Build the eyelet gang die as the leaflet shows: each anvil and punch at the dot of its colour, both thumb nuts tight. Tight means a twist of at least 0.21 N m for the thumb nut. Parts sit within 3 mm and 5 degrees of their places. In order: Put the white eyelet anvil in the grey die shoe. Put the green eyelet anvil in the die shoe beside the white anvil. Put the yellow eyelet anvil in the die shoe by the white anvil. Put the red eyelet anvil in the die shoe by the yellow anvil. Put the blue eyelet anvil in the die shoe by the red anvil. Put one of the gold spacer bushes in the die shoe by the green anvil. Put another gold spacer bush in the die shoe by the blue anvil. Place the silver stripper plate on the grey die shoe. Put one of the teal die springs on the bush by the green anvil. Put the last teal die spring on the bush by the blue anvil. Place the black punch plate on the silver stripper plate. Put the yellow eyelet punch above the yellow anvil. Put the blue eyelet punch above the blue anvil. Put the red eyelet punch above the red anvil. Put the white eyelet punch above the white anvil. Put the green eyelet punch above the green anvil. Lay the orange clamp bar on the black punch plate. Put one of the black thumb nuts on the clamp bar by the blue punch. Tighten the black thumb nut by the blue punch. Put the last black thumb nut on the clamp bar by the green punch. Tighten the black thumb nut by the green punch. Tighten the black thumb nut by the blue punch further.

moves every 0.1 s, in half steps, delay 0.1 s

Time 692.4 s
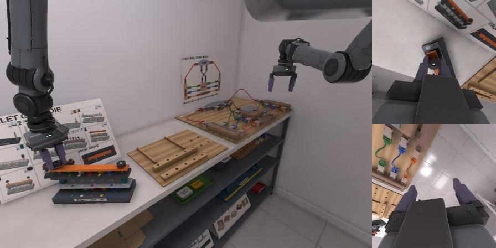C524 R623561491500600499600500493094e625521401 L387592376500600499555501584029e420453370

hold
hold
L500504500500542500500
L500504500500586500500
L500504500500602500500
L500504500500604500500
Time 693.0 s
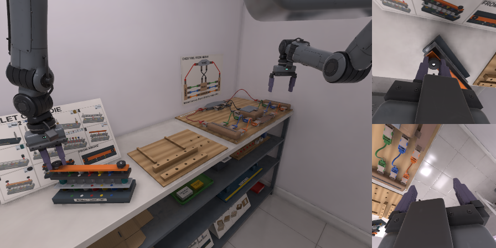C524 R623561491500600499600500493094e625521401 L387592376500600499584501555028e420453370

L500504500500604500500
L500504500500604500500
L500504500500604500500
L500504500500604500500
L500504500500604500500
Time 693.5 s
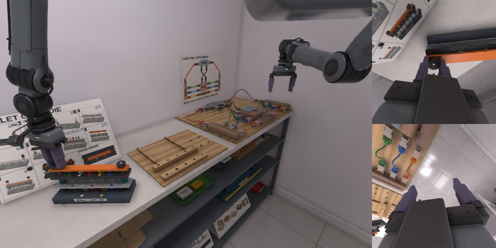C524 R623561491500600499600500493094e625521401 L387592376500600500592500461028e420453370

L500504500500604500500
L500504500502604500500
L500504500502604500500
L500504500500604502500
L500504500500604500500
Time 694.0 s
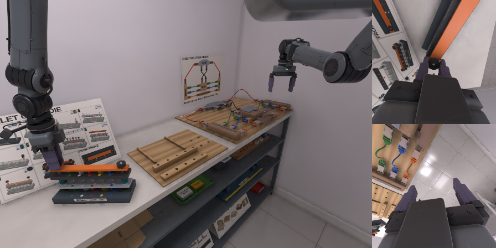C524 R623561491500600499600500493094e625521401 L387593376500600500520501402027e420453371

L502502500500604500500
L502502500500604500500
L502502500500604500500
L500502500500604500500
L500502498500602500500
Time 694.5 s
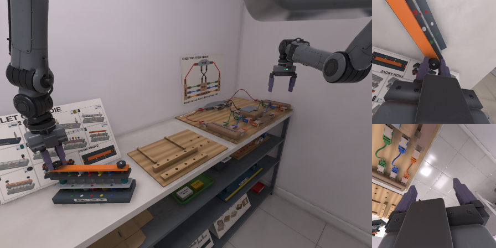C524 R623561491500600499600500493094e625521401 L387593376500600500423500437027e420453371

L500502498500602500500
L500502498500604500500
L500502500500602500500
L500502498500602500500
L500502498500602500500
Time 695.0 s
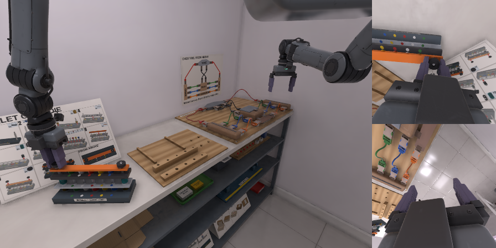C524 R623561491500600499600500493094e625521401 L388593376501600500402500519027e420453371

L500502498500604500500
L500502500500600500500
L500502500500576500500
L500502500500550500500
L500502500500526500500
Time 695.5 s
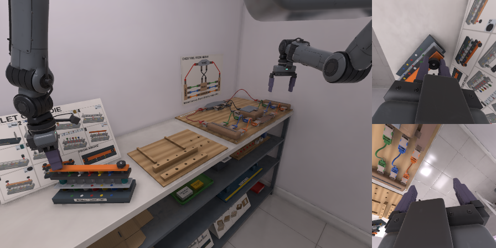C524 R623561491500600499600500493094e625521401 L388593376501600500448500586027e420453372

hold
hold
L500502500500500500514
L500502500500500500512
hold
hold
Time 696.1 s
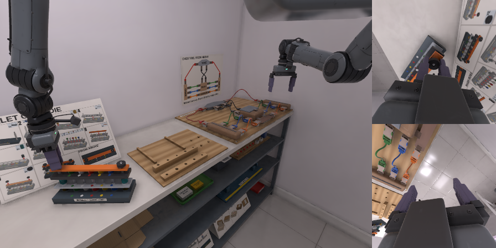C524 R623561491500600499600500493094e625521401 L388593376501600500455500589034e420453372

hold
hold
hold
hold
L500500500500456500500
L500500500500412500500
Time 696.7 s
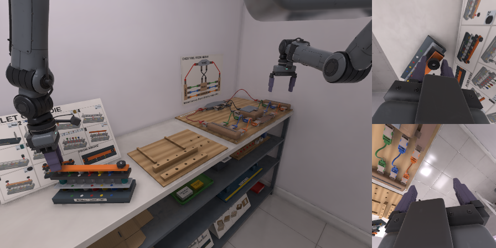C524 R623561491500600499600500493094e625521401 L388593376501600500443500582039e420453372

L500500500500398500500
L500500498500398500500
L500500500500398500500
L500500500500398500500
L500500498500398500500
